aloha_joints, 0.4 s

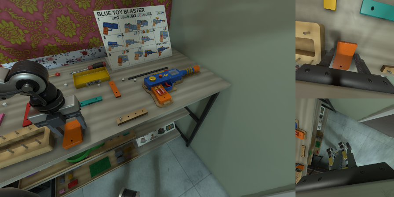R joints -6 132 34 111 -43 94 -126, 322 -269 287, 0 0 -100, -26 -97 0, 15. L joints 76 89 -84 138 -96 85 -95, 279 315 18, 0 0 -100, 58 -81 0, 62. Torso joints 306. Base. Head 12 45. Camera 120 17 381, 69 15 -71, 21 -98 0
[1.330, 1.548, -1.471, 2.402, -1.681, 1.478, -1.659, 0.57, -0.110, 2.300, 0.599, 1.943, -0.742, 1.636, -2.206, 0.14, 0.306, 0.000, 0.000, 0.000, 0.211, 0.785]

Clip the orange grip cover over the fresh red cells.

[1.319, 1.545, -1.479, 2.404, -1.697, 1.466, -1.654, 0.57, -0.110, 2.300, 0.599, 1.943, -0.742, 1.636, -2.206, 0.14, 0.306, 0.000, 0.000, 0.000, 0.211, 0.785]
